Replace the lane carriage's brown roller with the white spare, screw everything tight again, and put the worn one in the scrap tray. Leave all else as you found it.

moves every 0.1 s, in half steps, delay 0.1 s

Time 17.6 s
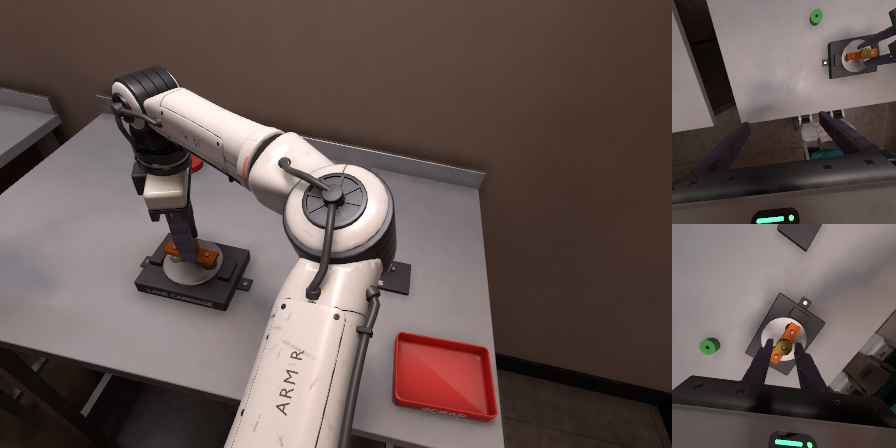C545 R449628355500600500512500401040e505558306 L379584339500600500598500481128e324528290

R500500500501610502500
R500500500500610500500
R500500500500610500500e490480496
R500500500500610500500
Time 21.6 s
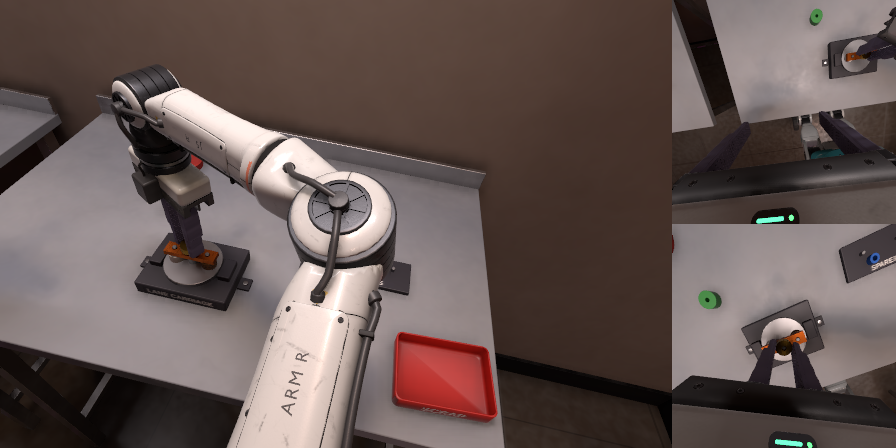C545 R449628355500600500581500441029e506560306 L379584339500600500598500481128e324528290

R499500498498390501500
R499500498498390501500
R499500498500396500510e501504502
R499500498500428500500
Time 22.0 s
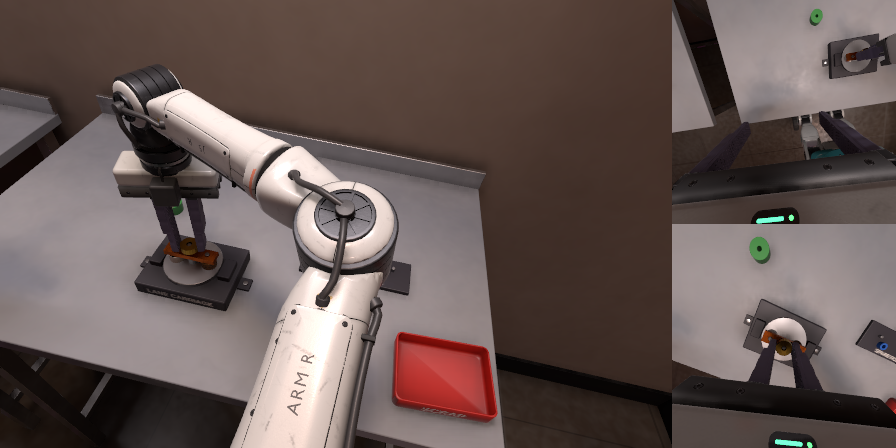C545 R449628355500600500599500510029e507563307 L379584339500600500598500481128e324528290

R499500498500464500500
hold
R500500500500498500500
hold
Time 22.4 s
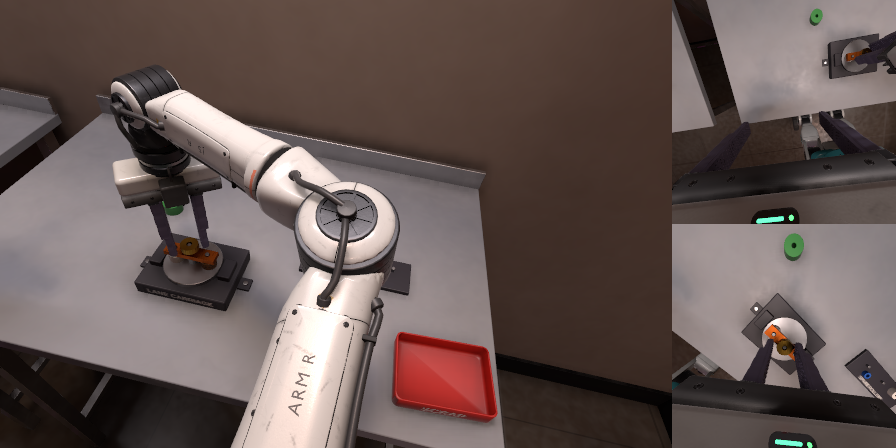C545 R449628355500600500590500544039e507563307 L379584339500600500598500481128e324528290

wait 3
R500500500500546500500
R500500500500592500500
R500500500500608500500
R500500500500610500500
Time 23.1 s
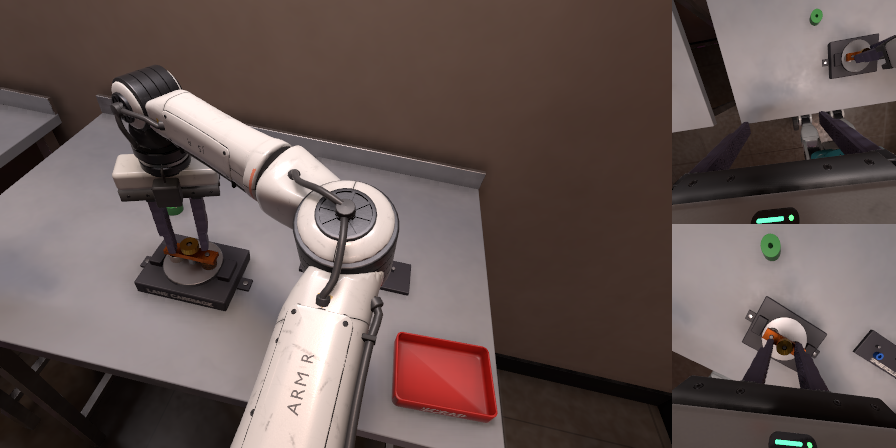C545 R449628355500600500599500512039e507563307 L379584339500600500598500481128e324528290

R500500500500610500500
R500500500500610500500e498482494
R500500500500610500500
R500498500501610502500
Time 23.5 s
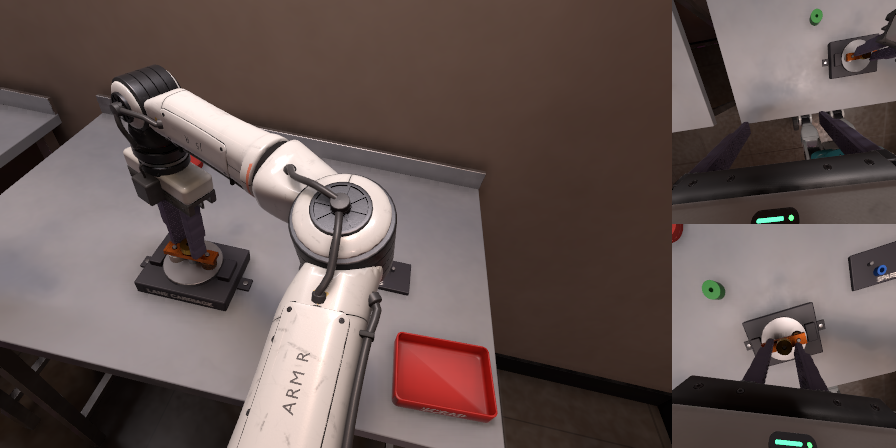C545 R449628355501600500575500434039e506560306 L379584339500600500598500481128e324528290

R500500500501610502500
R501500502500610500500
R500500500500610500500
R500500500500610500500e497480493
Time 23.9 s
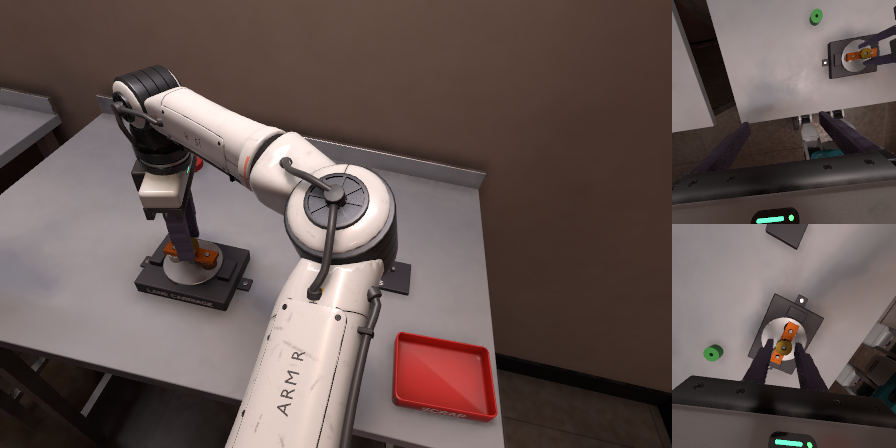C545 R449628355500600500502500400039e505557305 L379584339500600500598500481128e324528290

R500500500500610500500
R500498500500608500500
R500500500500608500500
R500500500500610500500
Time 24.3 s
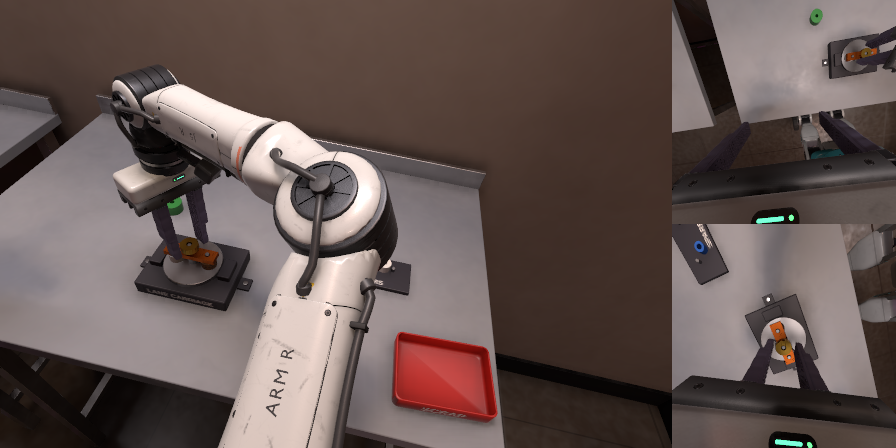C545 R449628355500600500427500431039e504554304 L379584339500600500598500481128e324528290

R500500500500610500500
R500500500502610499500e490476491
R500500500502610499500
R500498500500610500500
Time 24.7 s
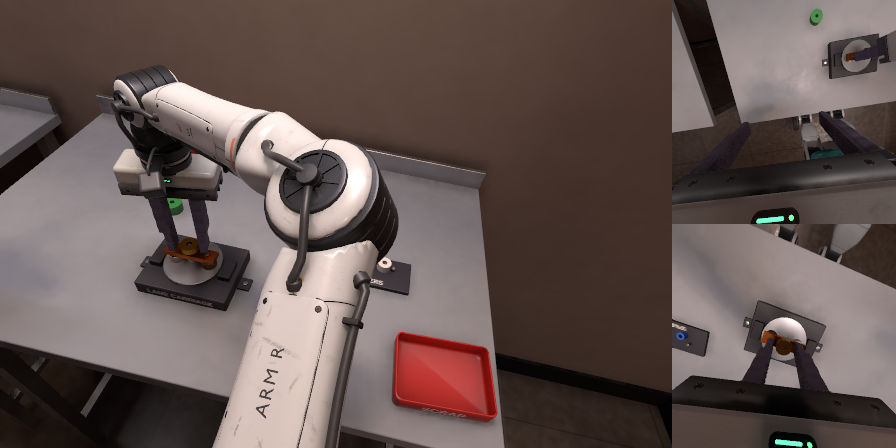C545 R449628355500600500400500508039e502550303 L379584339500600500598500481128e324528290

R500500500500610500500
R500500500500610500500
R499500498500608500500
R500500500500608500500
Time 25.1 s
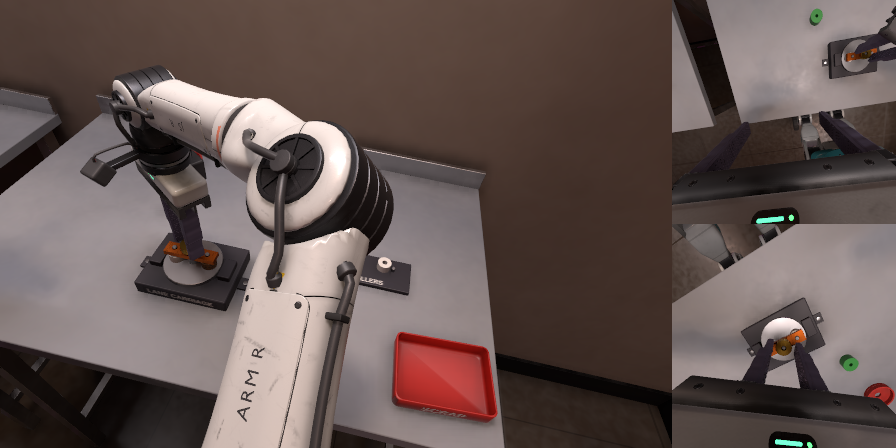C545 R449628355500600500439500579039e500546302 L379584339500600500598500481128e324528290

R500500500500610500500e478474489
R500500500500604500481
R500500500500570500500
R500500500500528500500
